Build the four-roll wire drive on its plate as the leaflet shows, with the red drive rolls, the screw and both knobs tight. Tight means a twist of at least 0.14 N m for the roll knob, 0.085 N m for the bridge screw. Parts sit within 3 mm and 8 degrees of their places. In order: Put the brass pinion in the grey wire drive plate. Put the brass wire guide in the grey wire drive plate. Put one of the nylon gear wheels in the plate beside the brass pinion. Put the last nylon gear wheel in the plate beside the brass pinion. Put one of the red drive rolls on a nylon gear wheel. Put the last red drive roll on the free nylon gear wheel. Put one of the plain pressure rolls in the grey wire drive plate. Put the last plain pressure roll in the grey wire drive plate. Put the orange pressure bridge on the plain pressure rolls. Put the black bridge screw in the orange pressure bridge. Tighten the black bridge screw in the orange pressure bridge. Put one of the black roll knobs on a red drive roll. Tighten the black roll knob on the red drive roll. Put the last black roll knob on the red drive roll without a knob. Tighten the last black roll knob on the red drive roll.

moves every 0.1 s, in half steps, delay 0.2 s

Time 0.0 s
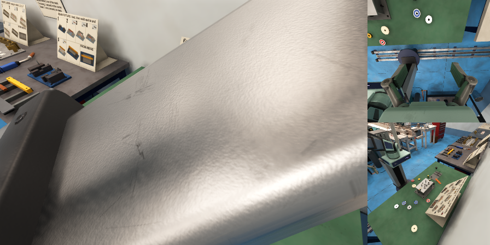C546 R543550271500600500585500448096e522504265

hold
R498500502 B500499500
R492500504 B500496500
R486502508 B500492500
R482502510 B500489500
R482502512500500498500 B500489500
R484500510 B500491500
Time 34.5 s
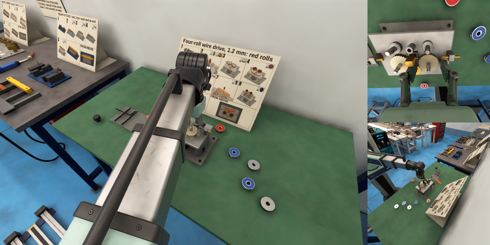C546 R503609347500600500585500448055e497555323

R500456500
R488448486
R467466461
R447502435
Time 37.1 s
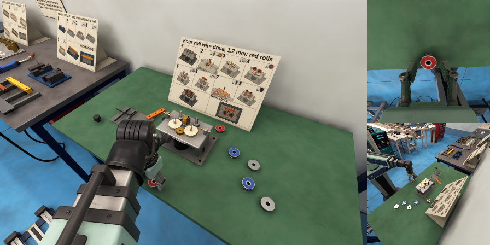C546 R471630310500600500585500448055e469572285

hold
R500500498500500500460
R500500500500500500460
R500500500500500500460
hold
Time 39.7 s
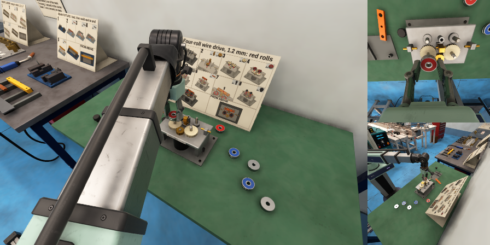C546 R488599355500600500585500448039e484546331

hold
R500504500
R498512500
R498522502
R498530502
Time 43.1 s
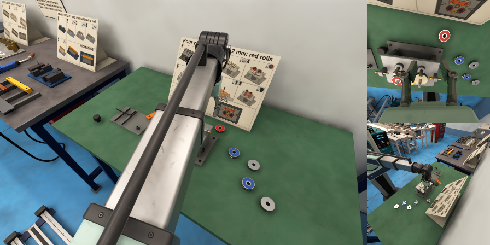C546 R519605364500600500594500466054e510549340

R564584517502486500500
R544576511
R526558506500494498500
R512532502500498498500
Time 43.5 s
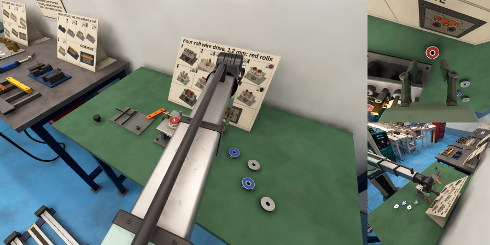C546 R532621367500600500597500475054e522563344

hold
hold
hold
hold
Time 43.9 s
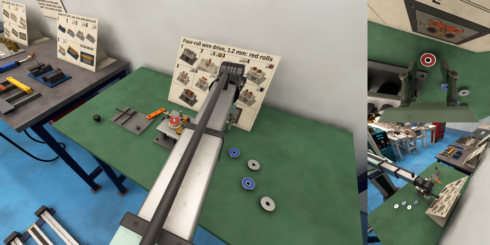C546 R534627368500600500597500477054e525569345

hold
R498500502
hold
hold
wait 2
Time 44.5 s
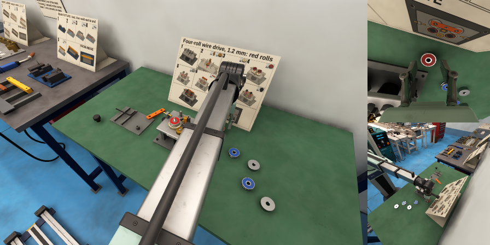C546 R534627368500600500597500477054e525569345

R500510500
R500520500
R500530500
R500530500
R500520500
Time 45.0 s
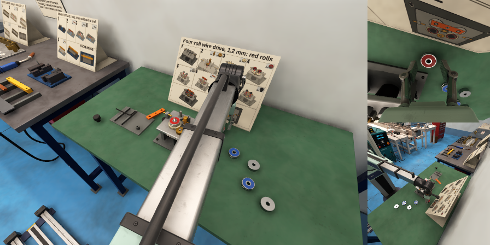C546 R534629368500600500597500477054e525571345

R500510500
hold
hold
R500500500500500500460
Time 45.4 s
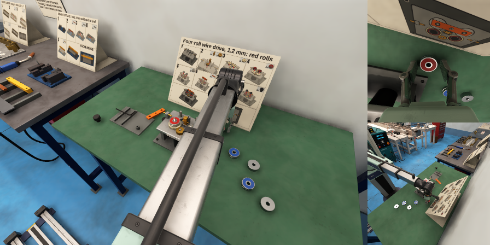C546 R534632368500600500597500477054e525574345

R500500500500500500460
R500500500500500500460
R500500500500500500460
R500500500500500500490
R500500500500500500490
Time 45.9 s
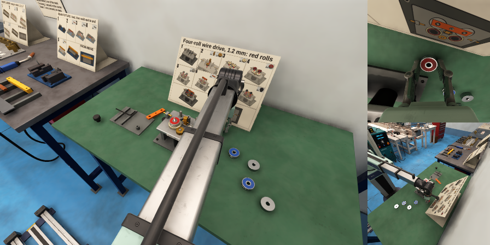C546 R534632368501600500597499477039e524574345

R498494500500500500490
R492470494500502502500
R484438488500506502500
R470406479500512502500
R459390473500516500500
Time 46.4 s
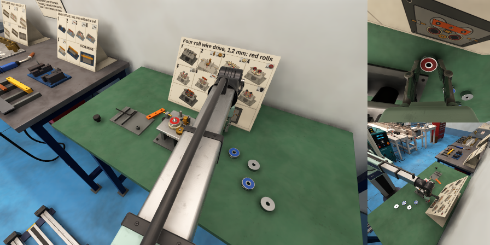C546 R533630368500600500597500476039e524573345

R451382467500518500500
R447382463500520500500
R439390457500522500500
R429406451500522500500
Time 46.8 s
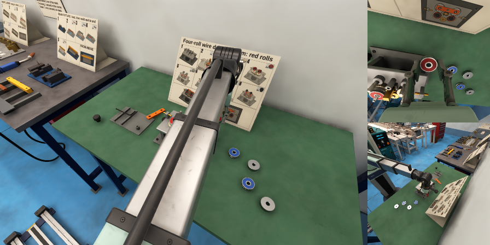C546 R526611363500600500594500467039e519558340

R415442444500522500500
R407478438500522500500
R415512442498518500500
R433526453498514502500
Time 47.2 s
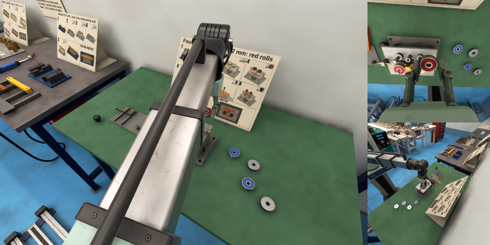C546 R513596354500600501589500455039e508543332

R462522475
R482512490
R496502498
hold
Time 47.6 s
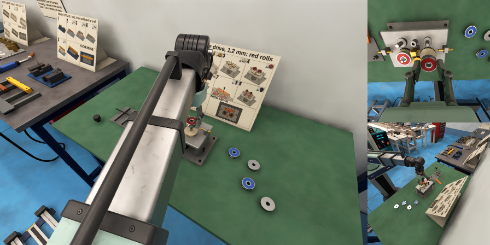C546 R503599347500600500585500448039e497546323

hold
hold
R500504500
R500512500
R500522500
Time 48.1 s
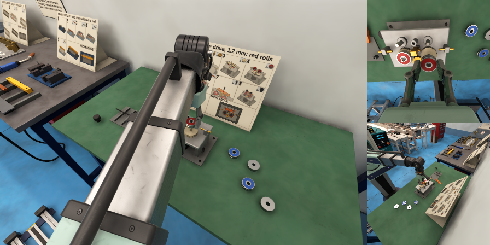C546 R502600347499600500585500448039e496546323

R500530500
R500536500
R500538500
R500528500
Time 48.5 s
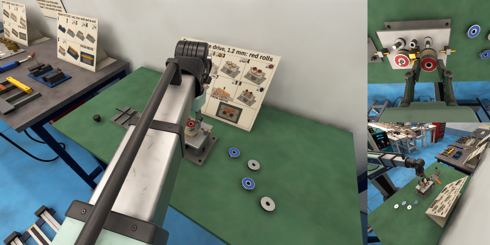C546 R502604347499600500585500448039e496549323

hold
hold
hold
R500502500500500500515
hold
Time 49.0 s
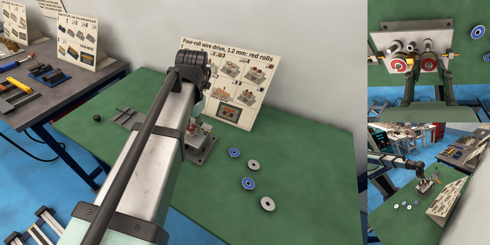C546 R502608347500600500585500448039e496553323

hold
hold
hold
hold
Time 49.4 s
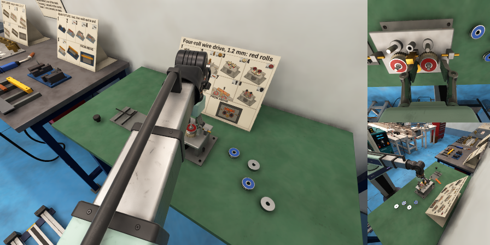C546 R502608347500600500585500448054e496554323

R500486500
R500462500
R516444488502502498500
R541442461502506498500
R569460435500510500500
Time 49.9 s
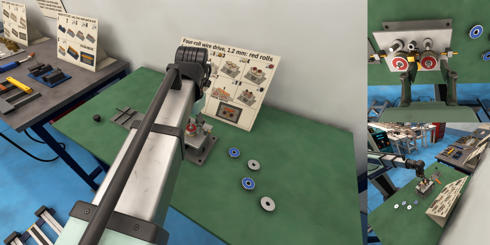C546 R502604347500600500585500448054e496552323

R587482418500514500500
R592506414500514500500
R594524412500514500500
R592538414500514500500
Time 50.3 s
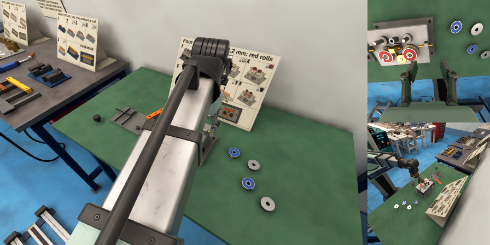C546 R514598336500600500582500443054e504545314

R590548416498514500500
R587554418498514498500
R587554420500514498500
R587556418500514498500
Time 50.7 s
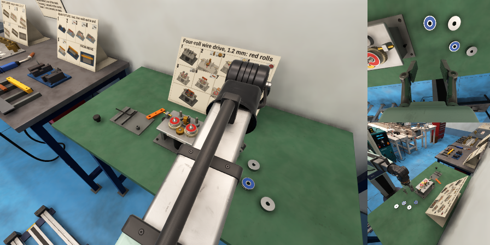C546 R530605321499600500577501436054e517550300

R587556420500514500500
R585556420498514500500
R583554422500514498500
R575552431500512498500
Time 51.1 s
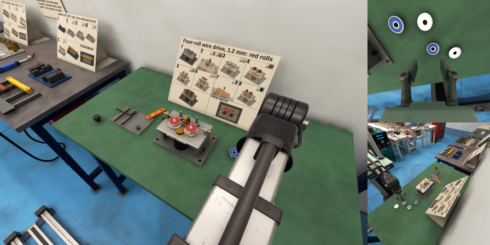C546 R545615307500600501571501430054e529558287

R561550443500510498500
R539540463
R520524480498504500500
hold
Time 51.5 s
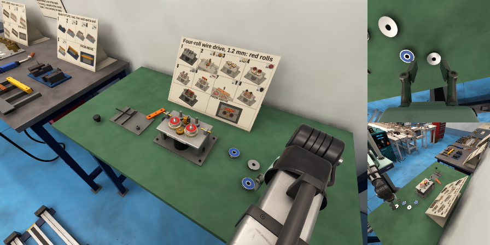C546 R558624295500600501566501425054e540566277

hold
hold
R500508500
R500518500
R500526500
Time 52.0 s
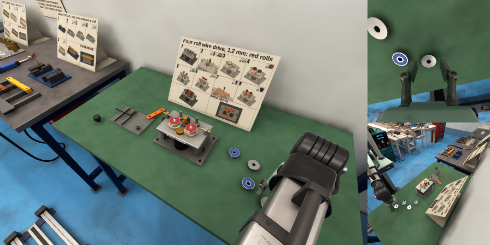C546 R559626293500600500565500424054e542569275

R500526500
R500518500
hold
hold
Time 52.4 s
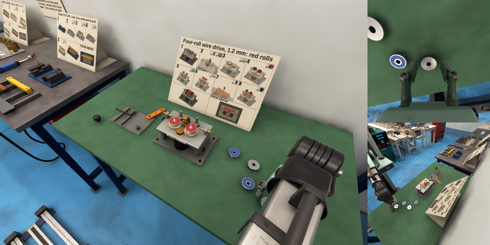C546 R559629293500600500565500424054e542572275

hold
R500500500500500500460
R500500500500500500460
R500500500500500500460
R500500500500500500460
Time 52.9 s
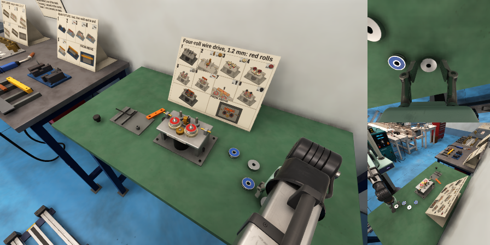C546 R559631293500600500565500424054e542572275

R500500500500500498490
R500500500500500498490
R496488506500502500490
R486464518500504500500
